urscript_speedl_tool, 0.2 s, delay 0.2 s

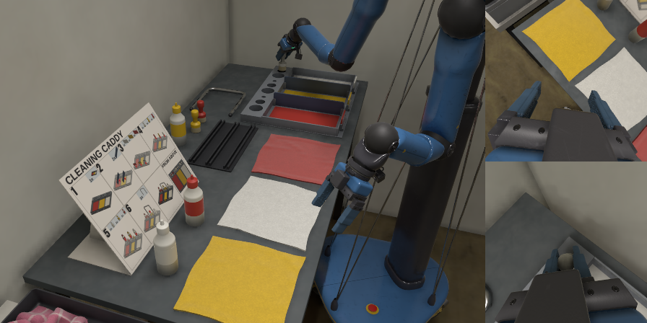R 183 785 2043, -31 79 53, 86 0 51, 27. L 209 729 852, -47 86 -17, -34 0 94, 94. Base. Camera 1708, 0 56 83, 100 0 0

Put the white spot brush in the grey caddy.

speedl(in_tool([-0.006, -0.008, 0.006, 0.00, 0.00, 0.00]), a=5) # right
rq_move(254) # right
speedl(in_tool([0.000, 0.000, 0.000, 0.00, 0.00, 0.00]), a=5) # left
rq_move(0) # left
set_base([0.000, 0.000, 0.00])
